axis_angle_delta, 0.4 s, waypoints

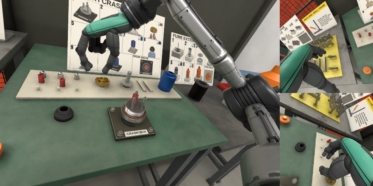R 551 -214 116, -1 0 -100, 64 77 -1, 26, tips 15 26 124, 23 68 125, 6 68 125, -10 40 66, -22 39 60. L 470 83 285, 0 0 -100, -100 0 0, 96, tips 15 12 123, 21 -106 124, 4 -106 125, -13 -107 122, -28 -104 102. Base. Head -42 14. Camera 256 -63 267, 56 -65 -51, -61 -74 27

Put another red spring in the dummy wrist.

right position: 6.8 4.5 -1.1; rotation: 0.10 -0.06 -0.99 3.1; gripper: 2.6; thumb: 0.0 -0.1 0.0; index: 0.0 0.0 0.0; middle: 0.0 0.0 0.0; ring: 0.0 0.1 -0.1; little: 0.0 0.0 0.0
left position: -0.1 0.0 0.0
base: 0.0 0.0 0.0
